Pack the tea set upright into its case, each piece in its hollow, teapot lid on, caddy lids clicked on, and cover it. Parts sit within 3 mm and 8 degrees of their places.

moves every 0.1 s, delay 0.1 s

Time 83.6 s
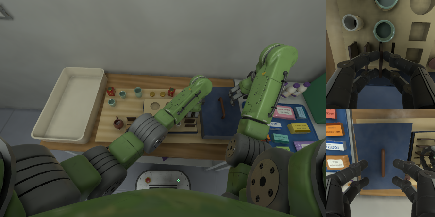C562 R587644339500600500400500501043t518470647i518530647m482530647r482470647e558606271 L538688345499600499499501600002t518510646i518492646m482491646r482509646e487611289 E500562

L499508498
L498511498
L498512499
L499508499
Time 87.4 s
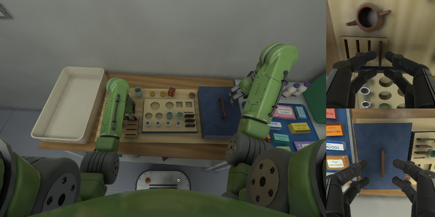C562 R587644339500600500400500501043t518470647i518530647m482530647r482470647e558606272 L453687342500600500501500600013t518514646i518486646m482486646r482514646e450624265 E500562

L500519499500501501500
L500519499
L500515499
L500508499
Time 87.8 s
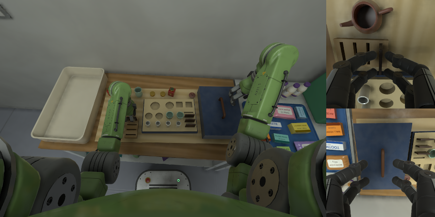C562 R587644339500600500400500501043t518470647i518530647m482530647r482470647e559606272 L453694342499600499502501600013t518514646i518486646m482486646r482514646e450626265 E500562

hold
hold
hold
hold
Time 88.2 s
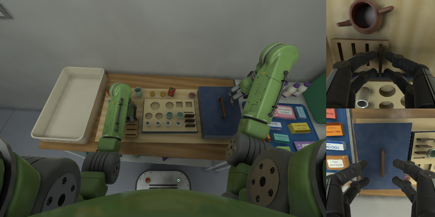C562 R587644339500600500400500501043t518470647i518530647m482530647r482470647e559606272 L453695342499600500502500600013t518514646i518486646m482486646r482514646e450626265 E500562

Lt500497500i500504500m500504500r500495500
hold
Lt500497500i500504500
Lt500497501i500504500m500504500r500495500
Lt500497501i500504500m500504500r500495500
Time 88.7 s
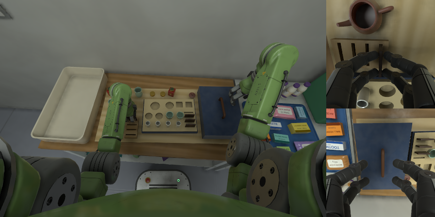C562 R587644339500600500400500501043t518470647i518530647m482530647r482470647e559606272 L453695342499600500502500600006t518511646i518489646m482489646r482510647e450626265 E500562

Lt500496500i500504500m500499500r500500499
L500498499t500499499i500502499m500502499r500497498
L500496499t500496497i500507496m500508496r500492496
L500486499t500495497i500509496m500510496r500490496
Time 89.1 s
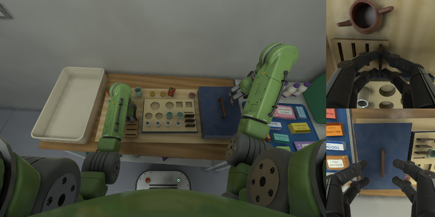C562 R587644339500600500400500501043t518470647i518530647m482530647r482470647e559606272 L453694342499600500502500600003t519510647i518490647m482489647r482509646e450626265 E500562

L499473499i500508497r500491497
L507465501
L521466502i500507497
L536474504
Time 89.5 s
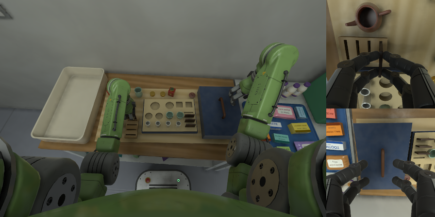C562 R587644339500600500400500501043t518470647i518530647m482530647r482470647e559606272 L455684343499600500501500600002t519510646i518492646m482490646r482508646e451622265 E500562

L547486505
L553496506
L555499507
L555500507
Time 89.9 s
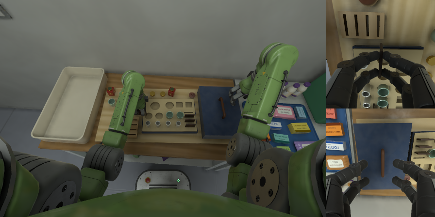C562 R587644339500600500400500501043t518470647i518530647m482530647r482470647e558606272 L475679345499600500502500600002t518510646i518492646m482490646r482508646e456619271 E500562

L555499506
L555499506500499499500
L555498507
L555498507
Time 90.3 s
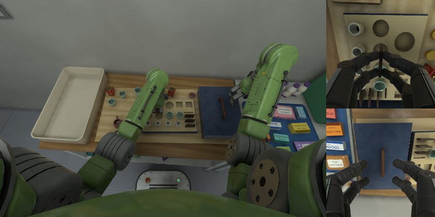C562 R587644339500600500400500501043t518470647i518530647m482530647r482470647e558606272 L498679348499600499501501600002t518510646i518492646m482490646r482508646e466616280 E500562

L554498507
L554498507
L555499506
L552503505
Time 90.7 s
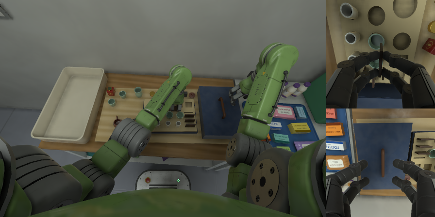C562 R587644339500600500400500501043t518470647i518530647m482530647r482470647e558606271 L521678351499600499501501600002t518510646i518492646m482490646r482508646e480610289 E500562

L546510505
L532516504
L514519502
L501517500
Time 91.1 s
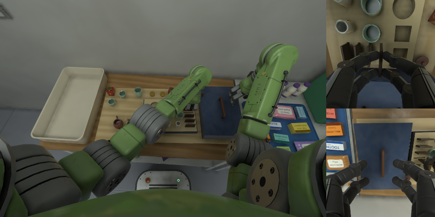C562 R586644339500600500400500501043t518470647i518530647m482530647r482470647e558606271 L538683353498600499501501600002t518510646i518492646m482490646r482508646e490605296 E500562

hold
hold
L498500499
hold
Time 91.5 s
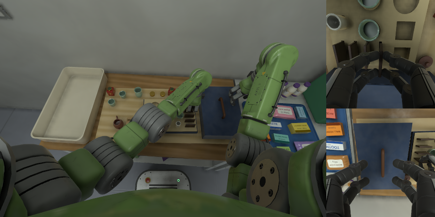C562 R587644339500600500400500501043t518470647i518530647m482530647r482470647e558606271 L538687353499600499501501600002t519510646i518492646m482490646r482508646e490606296 E500562

L499500499501499500500
L499499499501498500500
L498501499500498500500
L498502499
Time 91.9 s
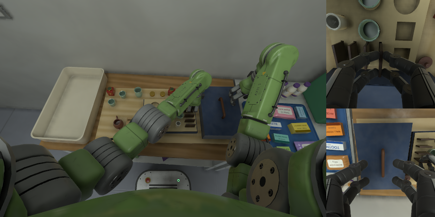C562 R587644339500600500400500501043t518470647i518530647m482530647r482470647e558606271 L538687353499600500499500600002t518510646i518492646m482490646r482508646e489607295 E500562

L498505498500499500500
L499508498
L499510498
L499512499
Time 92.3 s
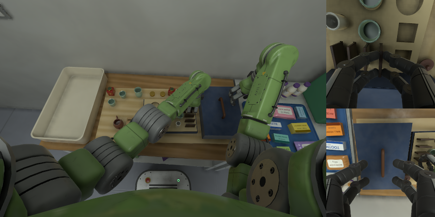C562 R587644339500600500400500501043t518470647i518530647m482530647r482470647e558606271 L538690353499600500498500600002t518510646i518492646m482490646r482508646e490607296 E500562

L499510499
hold
hold
hold
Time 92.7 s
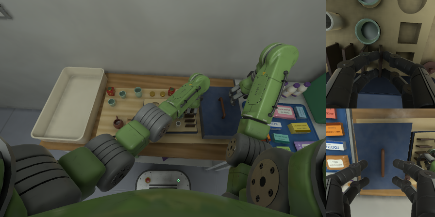C562 R587644339500600500400500501043t518470647i518530647m482530647r482470647e558606272 L538693353499600500498500600002t519510646i518492646m482491646r482508646e491608297 E500562

hold
Lt500498500i500503499m500504499r500496499
Lt500501500i500501500m500501500r500499500
L499500498i500499500m500499500r500501500
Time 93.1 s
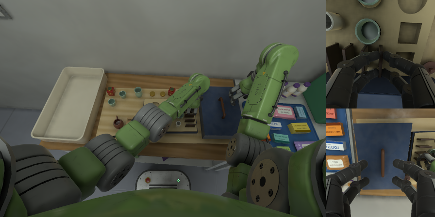C562 R587644339500600500400500501043t518470647i518530647m482530647r482470647e558606272 L538693353499600500498500600003t519510646i518491646m482490646r482509647e491608296 E500562

L499499498t500502500i500498500m500498500r500502500
L499497499t500502500i500497500m500498500
L498494499m500498500r500502500
L494484498i500498500r500503500
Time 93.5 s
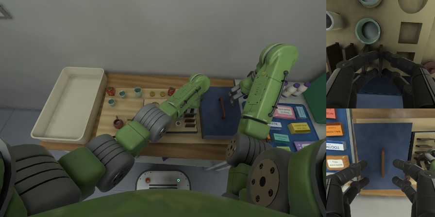C562 R587644339500600500400500501043t518470647i518530647m482530647r482470647e558606271 L538693353499600500498500600007t519512646i518489646m482488646r482510647e490608296 E500562

L488475496i500498500r500503500
L471479494500496500500t500501500i500498500m500499500
L453489491500490500500m500499500
L443497489500481500500
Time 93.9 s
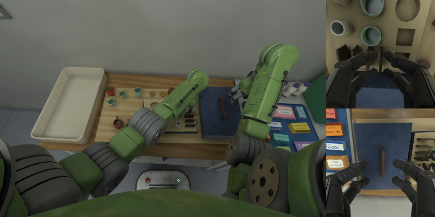C562 R586644339500600500400500501043t518470647i518530647m482530647r482470647e558606271 L530685351499600500494500600010t519513646i518487646m482487646r482513647e480611289 E500562

L441499489499473500500e465515477
L440501489499468501500e467514478
L441502489499465501500
L441503490499463501500
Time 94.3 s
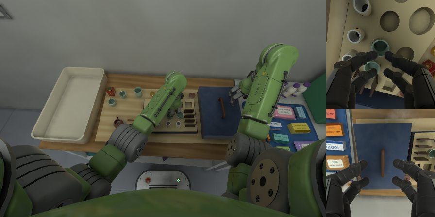C562 R587644339500600500400500501043t518470647i518530647m482530647r482470647e559606272 L503685347500600500451500587011t519514646i518486646m482486646r482514647e466618279 E500562

L441502490500463501500
L442502489500464501500
L441502489500464500500
L441502489500463500500
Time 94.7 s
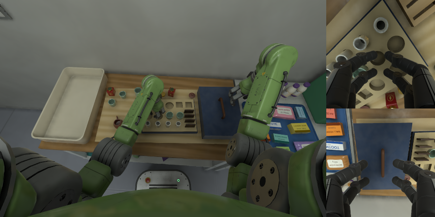C562 R587644339500600500400500501043t518470647i518530647m482530647r482470647e558606272 L482686343500600500417500556011t519514646i518486646m482486646r482514647e456619269 E500562

L442502489500464501500
L443502490499464501500
L443502490499465500500
L442501490500469500500
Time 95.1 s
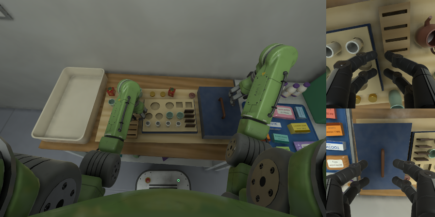C562 R587644339500600500400500501043t518470647i518530647m482530647r482470647e559606272 L458687340501600500400501507011t519514646i518486646m482486646r482514647e450619262 E500562

L443501490500474501500
L451501491500483501500
L462501493500492501500
L478500495
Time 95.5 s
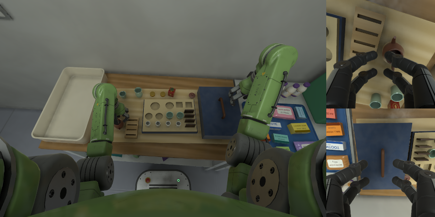C562 R587644339500600500400500501043t518470647i518530647m482530647r482470647e559606272 L436688336501600500403501475011t519514646i518486646m482486646r482514647e448619260 E500562

L492499498
L499499499500500501500
hold
Lt500503500i500497500m500497500r500503499
